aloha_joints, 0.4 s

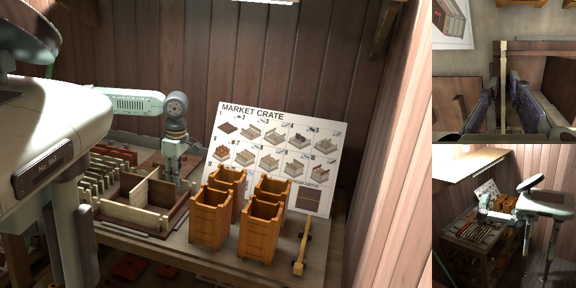R joints -36 110 81 115 69 90 18, 611 -177 73, 0 0 -100, -99 15 0, 22. Torso joints 602. Base. Camera -379 -470 663, 90 15 -41, 19 -98 6
[-0.636, 1.911, 1.405, 2.012, 1.196, 1.568, 0.319, 0.18, 0.602, 0.000, 0.000, 0.000]

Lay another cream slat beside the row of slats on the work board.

[-0.635, 1.908, 1.410, 2.014, 1.202, 1.564, 0.318, 0.15, 0.602, 0.000, 0.000, 0.000]
